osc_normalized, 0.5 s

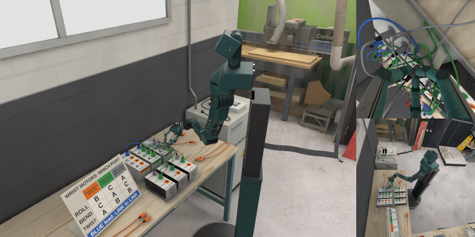R 469 -237 153, 50 48 -72, -86 38 -34, 10, tips 0 -16 152, 8 4 150, -13 8 152. Base. Camera -25 1326 1252, 22 -85 -48, -97 -24 -2

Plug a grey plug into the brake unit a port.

[0.006, 0.008, -0.026, 0.000, 0.000, -0.021, 1.00, 0.000, 0.000, 0.000, 0.000, 0.000, 0.000, 0.000, 0.000, 0.000, 0.000, 0.000, 0.000]
